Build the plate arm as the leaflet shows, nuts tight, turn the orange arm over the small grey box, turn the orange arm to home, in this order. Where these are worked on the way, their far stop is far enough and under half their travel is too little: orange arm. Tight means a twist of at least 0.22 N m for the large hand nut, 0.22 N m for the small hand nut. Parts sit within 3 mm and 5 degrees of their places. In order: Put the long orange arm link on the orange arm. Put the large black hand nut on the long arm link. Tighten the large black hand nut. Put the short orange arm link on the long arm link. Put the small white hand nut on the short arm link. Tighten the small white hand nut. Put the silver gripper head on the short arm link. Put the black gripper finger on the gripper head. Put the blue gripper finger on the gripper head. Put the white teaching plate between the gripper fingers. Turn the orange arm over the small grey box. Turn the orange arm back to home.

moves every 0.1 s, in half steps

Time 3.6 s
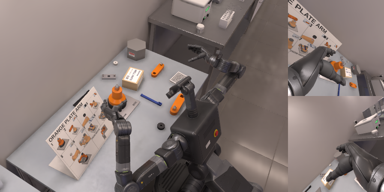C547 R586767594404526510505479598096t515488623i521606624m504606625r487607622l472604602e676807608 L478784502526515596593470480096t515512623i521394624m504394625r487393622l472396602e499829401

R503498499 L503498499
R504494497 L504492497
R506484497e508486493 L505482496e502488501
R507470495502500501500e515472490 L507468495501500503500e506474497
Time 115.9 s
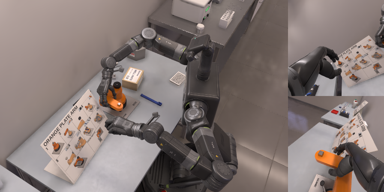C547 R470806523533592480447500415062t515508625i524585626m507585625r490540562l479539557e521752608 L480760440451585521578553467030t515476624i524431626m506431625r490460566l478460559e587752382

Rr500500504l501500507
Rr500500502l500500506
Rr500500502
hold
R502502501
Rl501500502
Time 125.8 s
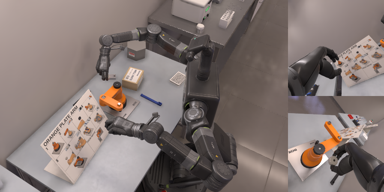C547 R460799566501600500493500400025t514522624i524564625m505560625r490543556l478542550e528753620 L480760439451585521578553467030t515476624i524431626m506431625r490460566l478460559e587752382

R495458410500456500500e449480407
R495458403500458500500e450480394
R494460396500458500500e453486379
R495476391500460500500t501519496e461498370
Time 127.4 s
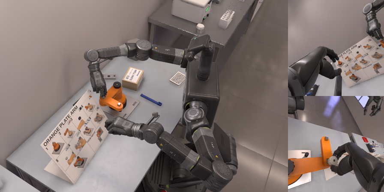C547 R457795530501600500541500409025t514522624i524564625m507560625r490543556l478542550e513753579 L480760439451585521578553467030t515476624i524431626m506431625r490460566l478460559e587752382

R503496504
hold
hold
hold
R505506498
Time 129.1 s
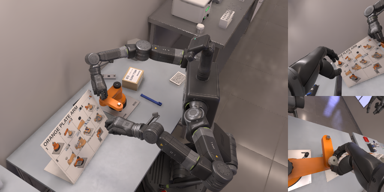C547 R458800529501600500541500409025t515522624i524564625m507560624r490543556l478542550e513756582 L480760439451585521578553467030t515476624i524431626m506431625r490460566l478460559e587752382

Rt503524493i497485495m499491496
Rt503527492i497484494m499490495
hold
R503502506499504502500i498483494m500490496
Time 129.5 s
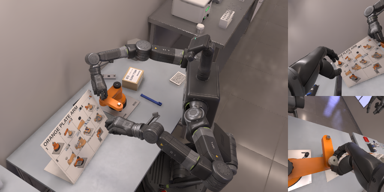C547 R458800529501600500541500409024t514523624i523564625m505560624r490543556l478542550e513756581 L481760439451585521578553467030t515476624i524431626m506431625r490460566l478460559e587752382

R506502510499512502500
R507502513499538502500e512488573
R507502513500574500500e526474604
R507502513500602500500
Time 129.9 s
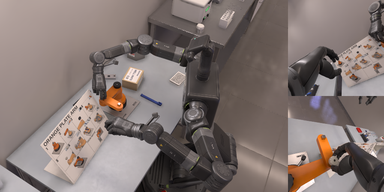C547 R458800529499600500510500400024t511524624i525564625m506561625r490543556l478542550e516754594 L480761439451585521578553467030t515476624i524431626m506431625r490460566l478460559e587752382

R506502510498610499500
R507502508498608499500t508525493m500487494e540426559
R508502507498600499500
R509502505501592498500
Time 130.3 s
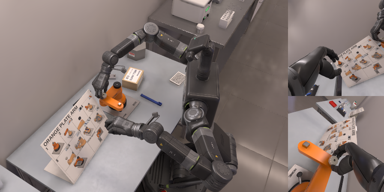C547 R458800530499600499451499413024t512524624i525565625m506561625r490543556l478542550e523741607 L480760440451585521578553466030t515476624i524431626m506431625r490460566l478460559e587752382

R508502502501586498500e531378449
R508502502501584498500e534370411
R505502503500584500500t507525493i496482494m500488495e536376383
R503502502500586500500
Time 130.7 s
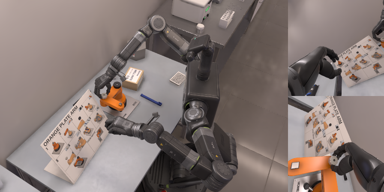C547 R459801530500600500409500459024t514523624i524564625m506560625r490543556l478542550e530718593 L480760440451585521578553466030t515476624i524431626m506431625r490460566l478460559e587752382

R503502504500592500500e531430368
R502502501500600500500e512472397
R500502500500610500500e487512433
R498502499500618500500e463546456
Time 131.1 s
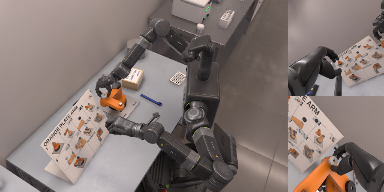C547 R459801531500600500403500525024t514522625i524563625m507560625r490543556l478542550e532711575 L481760439451585521578553467030t515476624i524431626m506431625r490460566l478460559e587752382

R497502496500622500500t507527492i497484494m499491496e446572461
R497500494500622500500e440592459
R497500494497624501500e436612455
R497500494497618501500m500489495e448618454
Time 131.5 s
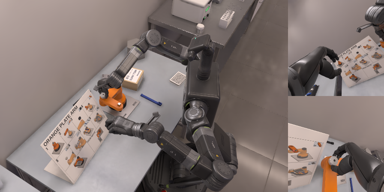C547 R459800531500600500451500587024t513523624i524564625m505561625r490543556l478542550e522726568 L481760440451585521578553466030t515476624i524431626m506431625r490460566l478460559e587752382

R498502495498580499500
R498502495498536499500
hold
hold
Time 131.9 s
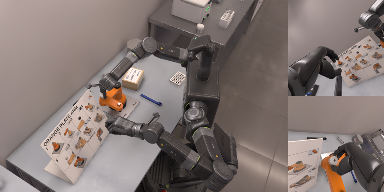C547 R460801531500600500475500597024t513523624i524565626m505561625r490543556l478542550e518736563 L481760439451585521578553467030t515476624i524431626m506431625r490460566l478460559e587752382

hold
R494500494499498502500t504513497i498491497m500494497e498506499
R494498494499494502500t499500500i500499500m500500501e496510507
R496498495497482501500t500499500i500501500m500501500e492510518
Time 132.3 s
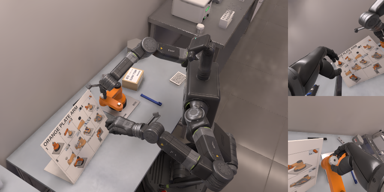C547 R460800531500600500473500596027t512523624i524567626m505563626r490543556l478542550e517737564 L481760439451585521578553467030t515476624i524431626m506431625r490460566l478460559e587752382

R495500497498466499500t501498500i500501500m500501500e494512540
R497502498498432499500t501498500i500501500m500501499e492516576
R498500499499402502500t501497500i500501499m500501499
R500500500497384501500t501493500i500508499m501511499r500498504l500499503
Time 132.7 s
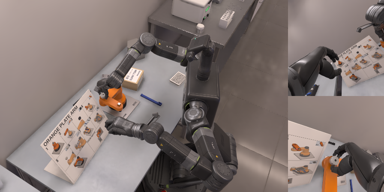C547 R459801530500600500439500579032t513521624i524568626m504566625r490543556l478542550e516739577 L480760439451585521578553467030t515476624i524431626m506431625r490460566l478460559e587752382

R500498500499378502500i500510499m502514499r500499503
R502498501500380500500t501498500i500507500m502512499r500498507l501498506e521508610
R502498501499382502500i500502500m501503500r500499504l501499503e525514606
R503498504498384499500t501501500r500500504
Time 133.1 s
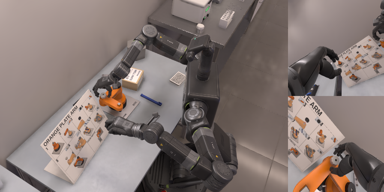C547 R459801530500600500400500502047t514516624i524577625m507579625r490541562l478540556e520740597 L480760439451585521578553467030t515476624i524431626m506431625r490460566l478460559e587752382

R500498504497388501500m500498501r500500502l500500502
R500498504497396501500r500500502
R499498502497402501500r500500502
R499498502499408502500m500499500r500500502l501500502e497546517
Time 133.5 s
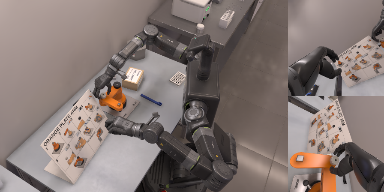C547 R459800530500600500421500438046t515516624i524577625m507577625r490541565l478539558e523748610 L480760440451585521578553467030t515476624i524431626m506431625r490460566l478460559e587752382

R499500502500410500500r500499501
R500498504500410500500
R501500503498404499500
R501500503499398502500
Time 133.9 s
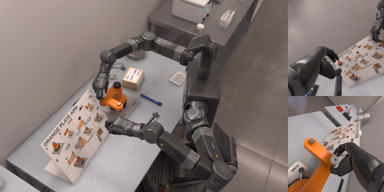C547 R459800530500600500463500407046t515516624i524577625m506577625r490540566l479539559e520758608 L480760439451585521578553467030t515476624i524431626m506431625r490460566l478460559e587752382

R502500501499392502500
R502498501499392502500
R502498501500404500500
R502498501500440500500
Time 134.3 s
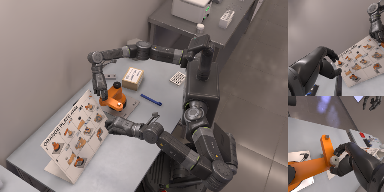C547 R459801530500600499536499407046t515516624i524577625m506577625r490540566l479539559e514762590 L480760439451585521578553467030t515476624i524431626m506431625r490460566l478460559e587752382

R502498501502474501500
hold
hold
hold
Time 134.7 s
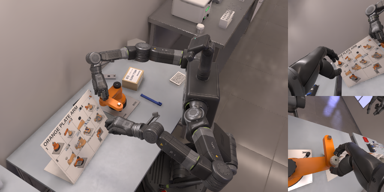C547 R459801530500600499541499409046t515516624i524577625m506577625r490540566l479539559e513762585 L480760440451585521578553466030t515476624i524431626m506431625r490460566l478460559e587752382

R502498501
Rt500503500i500497500m500496500
R502498501500502500500t500505500i500496500m500495500
R501498503500504500500i500496500m500495500
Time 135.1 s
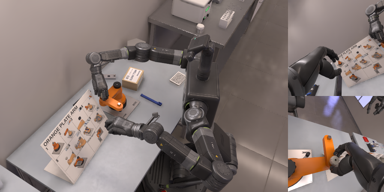C547 R459801530500600500540500408039t515520624i524574625m506573625r490540566l479539559e513762585 L480760439451585521578553467030t515476624i524431626m506431625r490460566l478460559e587752382

R503498504500506500500t500504500i500496500m500495500
R503498504500506500500t500504500i500496500m500495500
R503498502500506500500t500504500i500496500m500495500
R502498501500508500500t500504500i500496500m500499500
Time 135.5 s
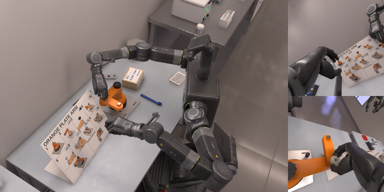C547 R459801530500600500537500407031t515523624i524569625m507568626r490540566l479539559e514762586 L480760439451585521578553467030t515476624i524431626m506431625r490460566l478460559e587752382

R501498503500510500500t500499500i500496500
R501498503500522500500t500501500i500501500m500498499e505498528
R501498503500556500500t501512498i499496499m500493498r500500499l500500499
R501498503500590500500t502517496i499494498m499491497r500500497l500500497e530492602
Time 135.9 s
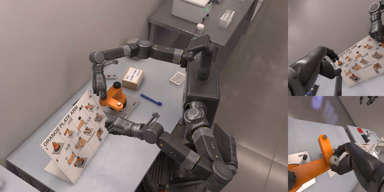C547 R459801530500600501520501402029t514524624i524568625m507568625r490540566l479539559e515762593 L480761439451585521578553467030t515476624i524431626m506431625r490460566l478460559e587752382

R503498504497606501500t502518495i499492498m499491497
R503498502497606501500t503520494i499491498m499489496r500500497l501500497e536452582
R503498502499600502500t503521494i498489498m500488496r500500497
R503498499500594500500t503524493i498488497m500487495r500500497l501501498
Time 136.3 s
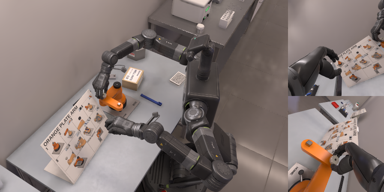C547 R459801531500600500454500411027t515526624i524568625m506567625r490540562l479539555e521755609 L480760440451585521578553466030t515476624i524431626m506431625r490460566l478460559e587752382

R503498499500592500500t503525492i498487496m500486495r500500497l500500498
R502498501497590501500l500500498
R502498501499588502500m499487495r500501497l500500498e498462478
R502498501500594500500e487484465
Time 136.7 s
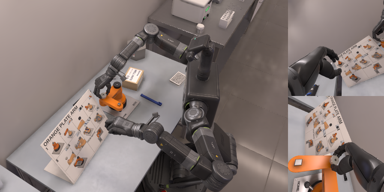C547 R459801530500600499409500459026t514526624i523567625m506567625r490541558l479540553e523745609 L480760439451585521578553467030t515476624i524431626m506431625r490460566l478460559e587752382

R502498501501608498500
R500498500500618500500r499501499l500501499
R500498500502622501500
R500496500502624501500e473484384
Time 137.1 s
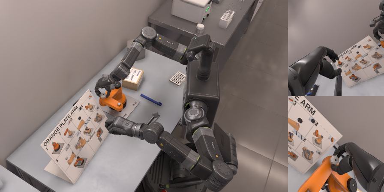C547 R459801530500600499406501534026t514526624i523567625m506566625r490541557l478541552e519742596 L481760439451585521578553467030t515476624i524431626m506431625r490460566l478460559e587752382

R499496502503622499500m500488495r500502499l500501499
R499496502502622501500e477522382
R499496502502624501500
R499496502502604501500
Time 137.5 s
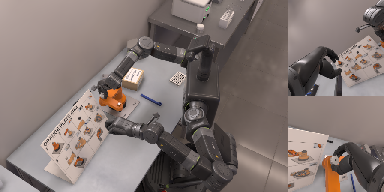C547 R459801530499600499459501591026t513525624i523567625m506566625r490543556l478542551e515745575 L481760439451585521578553467030t515476624i524431626m506431625r490460566l478460559e587752382

R501496503501560498500
hold
R501496503500504500500
hold
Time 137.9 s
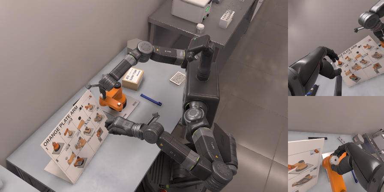C547 R459801530500600499475501597026t514525624i523567625m506566625r490543556l478542551e514748568 L480760439451585521578553467030t515476624i524431626m506431625r490460566l478460559e587752382

hold
R499496502500498500500t504521494i499491498m500490497
R501496503500494500500t501508498i500496499m500496499
R501496503500482500500t500499500i500501500m500501500
R501498503500466500500t500499500i500501500
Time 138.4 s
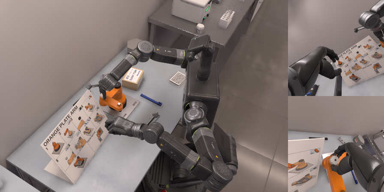C547 R459801530500600500472500596028t514525624i524568625m506567626r490543556l478542551e514747569 L481760439451585521578553467030t515476624i524431626m506431625r490460566l478460559e587752382

R499498502500434500500t499499500i500502500m500502500
R501498503500404500500t500498500i500502500m500502500
R503498504500384500500t500495500i500505500m500506500r500499501l500500501e510502609 Le503500499
R503498502500380500500t500493500i500507500m500509500r500498504l500498504
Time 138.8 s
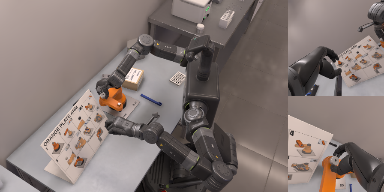C547 R459801530500600500424500565035t514521624i524572625m506571626r490543556l478542551e515745584 L480760439451585521578553467030t515476624i524431626m506431625r490460566l478460559e587752382

R502500501499380502500t501495500i500505500m500506500r500499503l500499503
R502500501497380501500t501498500r500499506l501498505
R502498501498382499500l501500503e526526588
R501498503498386499500r500500504l500500503
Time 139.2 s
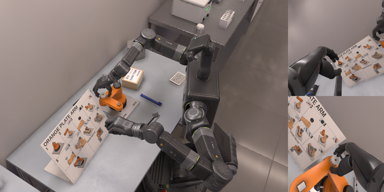C547 R459801530500600500400500491045t515516624i524576625m506577626r490541563l478540556e520750604 L480760440451585521578553467030t515476624i524431626m506431625r490460566l478460559e587752382

R501498503499394502500r500500502l500500502
R501500503497402501500r500500502
R499498502497404501500
R499500502498406499500r500499501l501500501
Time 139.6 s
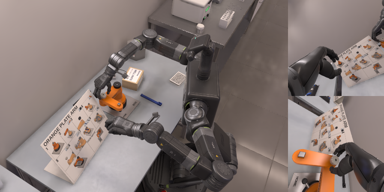C547 R459800530500600500428500430045t515516624i524576625m506577626r490541565l478540558e522757611 L480760439451585521578553467030t515476624i524431626m506431625r490460566l478460559e587752382

R499500502500404500500r500499501e486532476
R500500500500400500500
R499498502499396502500
R502498501499394502500e466512410
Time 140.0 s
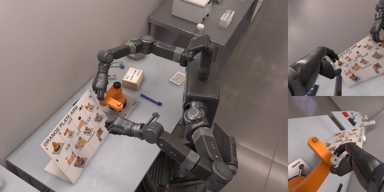C547 R459800530500600500485500401045t515516624i524576625m506577626r490540566l479540559e518763603 L480760439451585521578553467030t515476624i524431626m506431625r490460566l478460559e587752382

R502500501500396500500
R502498501500414500500
R503498502500450500500
hold
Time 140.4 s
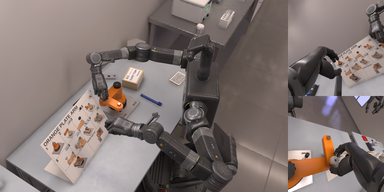C547 R459801530500600499540499408045t515516624i524576625m506577626r490540566l479540559e513763585 L480761439451585521578553467030t515476624i524431626m506431625r490460566l478460559e587752382

R502498505502498501500
hold
hold
R502498501500502500500t500503500i500498500m501497500
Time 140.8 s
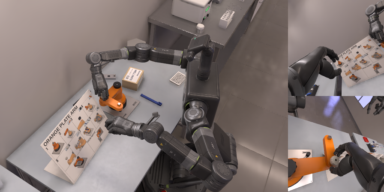C547 R459801530500600499541500409045t515516624i524576625m506577626r490540566l479540559e513762585 L480760440451585521578553466030t515476624i524431626m506431625r490460566l478460559e587752382

R502498501500504500500t500505500i500495500m501495500
R502498501500506500500t500505500m500495500
R502498501500506500500t500505500i500496500m500494500
R503498504500508500500t500504500i500496500m500494500
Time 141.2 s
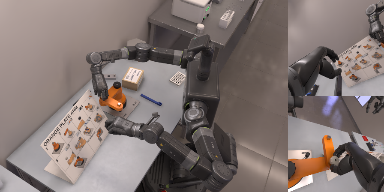C547 R459801530500600500538500408034t515522624i524571625m506571626r490540566l479540559e513763586 L480760439451585521578553467030t515476624i524431626m506431625r490460566l478460559e587752382

R503498504500508500500t500504500i500496500m500494500
R501498503499510502500t500499500i500496500m500499500
R502498501500518500500t501499500i500498500
R501498503500552500500t501511497i500497499m500494497r500500499e517500567
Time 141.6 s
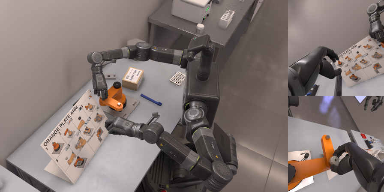C547 R459801530500600500531500405031t514522625i524568625m507568626r490540566l479540559e514763589 L480760439451585521578553467030t515476624i524431626m506431625r490460566l478460559e587752382

R501498503500588500500t502521494i499493498m499490496r500500497l500500497
R503498504499606502500t502519495i499494498m499491497
R503496502497606501500t502519495i499492498m499490497r500500497e535466584
R503496502497600501500t502521494i499490497m500488496r500500497l501501498
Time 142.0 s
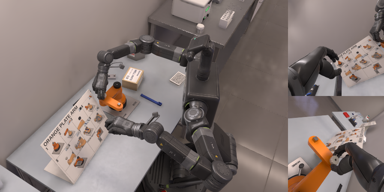C547 R459801530500600501479501402027t515525624i524568625m506567625r490540563l479540556e520761606 L480760440451585521578553466030t515476624i524431626m506431625r490460566l478460559e587752382

R502496501498596499500t503523493i498489497m500487495r500500497l501501498
R502496501500594500500t503526492i498488497m500486495r500500497l500501498e515434511
R502498501500594500500r500500497l500500498
R502498501499594502500l500500498e496474482
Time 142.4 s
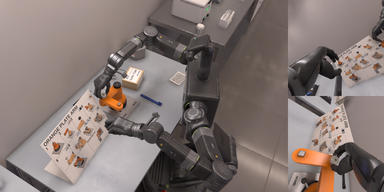C547 R459801530500600500420500440027t514526624i524567625m507567625r490540559l479541554e523749610 L480760439451585521578553467030t515476624i524431626m506431625r490460566l478460559e587752382

R502498501500598500500r500501498l500501498
R502498501500608500500
R500498500500618500500
R500496500500622500500r499501499l500500499
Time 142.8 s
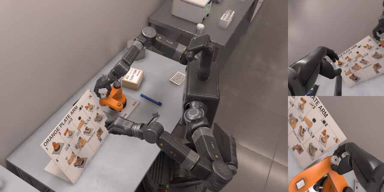C547 R459801530500600499400500506027t514526624i524567625m507567625r490541557l478542552e519746601 L480760439451585521578553467030t515476624i524431626m506431625r490460566l478460559e587752382

R499496502501622498500
R501496503501622498500e479498383
R501498503501624498500t504526491r500502499
R501496503503624499500
